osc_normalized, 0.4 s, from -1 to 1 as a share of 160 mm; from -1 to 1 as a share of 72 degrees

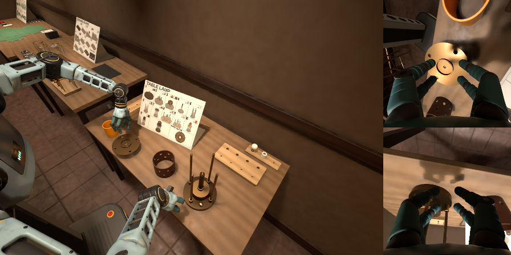R 465 -273 82, 39 10 -91, -38 92 -6, 26, tips 19 -21 131, 19 21 131, -19 21 131, -19 -21 131. L 435 229 121, -30 -18 -94, 82 46 -35, 42, tips 18 29 131, 19 -29 131, -19 -29 131, -19 29 131. Base. Camera 338 -548 857, 42 55 -72, 81 -59 2

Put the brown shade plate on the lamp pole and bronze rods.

[-0.113, 0.550, -0.006, -0.095, 0.003, 0.312, 0.54, 0.000, 0.000, 0.000, 0.000, 0.000, 0.000, 0.000, 0.000, 0.000, 0.000, 0.000, 0.000, 0.133, -0.023, -0.163, -0.031, 0.053, 0.122, 0.26, 0.000, 0.000, 0.000, 0.000, 0.000, 0.000, 0.000, 0.000, 0.000, 0.000, 0.000, 0.000, 0.000, 0.000, 0.000]
